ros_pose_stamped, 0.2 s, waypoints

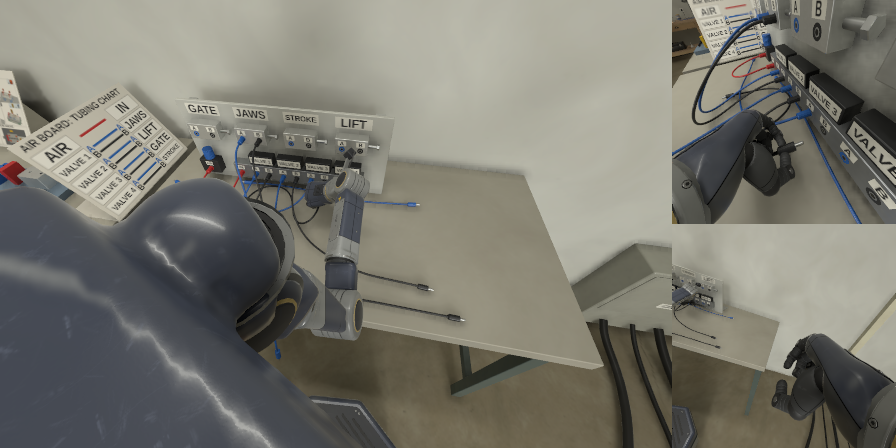R 381 -474 1271, 1 45 -90, 82 51 26, 10, tips 17 29 106, 18 64 108, 6 44 74, -10 40 66, -21 39 59. L 449 565 907, 39 29 -88, 59 -81 0, 2, tips 18 -34 106, 19 -58 108, 7 -45 63, -10 -43 56, -22 -42 51. Base. Head 50 50. Camera 82 57 1516, 41 49 -77, 77 -64 0
right_pose: {position: {x: 0.3807, y: -0.4744, z: 1.2709}, orientation: {x: -0.451, y: -0.863, z: -0.205, w: 0.103}}
right_gripper: {position: 0.0096}
right_thumb: {thumb_x: 0.0172, thumb_y: 0.0293, thumb_z: 0.1065}
right_index: {index_x: 0.0177, index_y: 0.0641, index_z: 0.1081}
right_middle: {middle_x: 0.0064, middle_y: 0.0438, middle_z: 0.0738}
right_ring: {ring_x: -0.0098, ring_y: 0.0401, ring_z: 0.0663}
right_little: {little_x: -0.0211, little_y: 0.0390, little_z: 0.0593}
left_pose: {position: {x: 0.4495, y: 0.5648, z: 0.9072}, orientation: {x: -0.921, y: -0.300, z: -0.237, w: 0.078}}
left_gripper: {position: 0.0021}
left_thumb: {thumb_x: 0.0180, thumb_y: -0.0342, thumb_z: 0.1057}
left_index: {index_x: 0.0191, index_y: -0.0578, index_z: 0.1077}
left_middle: {middle_x: 0.0067, middle_y: -0.0447, middle_z: 0.0627}
left_ring: {ring_x: -0.0104, ring_y: -0.0427, ring_z: 0.0562}
left_little: {little_x: -0.0219, little_y: -0.0418, little_z: 0.0513}
base: {forward: 0.0000, left: 0.0000, turn_left: 0.000}
head: {pan: 0.872, tilt: 0.872}

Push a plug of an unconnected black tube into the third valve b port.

right_pose: {position: {x: 0.3810, y: -0.4744, z: 1.2708}, orientation: {x: -0.451, y: -0.863, z: -0.205, w: 0.103}}
right_gripper: {position: 0.0094}
right_thumb: {thumb_x: 0.0172, thumb_y: 0.0301, thumb_z: 0.1059}
right_index: {index_x: 0.0176, index_y: 0.0640, index_z: 0.1081}
right_middle: {middle_x: 0.0064, middle_y: 0.0441, middle_z: 0.0738}
right_ring: {ring_x: -0.0098, ring_y: 0.0402, ring_z: 0.0664}
right_little: {little_x: -0.0215, little_y: 0.0397, little_z: 0.0586}
left_pose: {position: {x: 0.4608, y: 0.5816, z: 0.9001}, orientation: {x: -0.913, y: -0.324, z: -0.235, w: 0.085}}
left_gripper: {position: 0.0000}
left_thumb: {thumb_x: 0.0190, thumb_y: -0.0432, thumb_z: 0.1017}
left_index: {index_x: 0.0206, index_y: -0.0478, index_z: 0.1018}
left_middle: {middle_x: 0.0067, middle_y: -0.0448, middle_z: 0.0627}
left_ring: {ring_x: -0.0106, ring_y: -0.0430, ring_z: 0.0560}
left_little: {little_x: -0.0213, little_y: -0.0410, little_z: 0.0512}
base: {forward: 0.0001, left: 0.0001, turn_left: 0.000}
head: {pan: 0.870, tilt: 0.872}
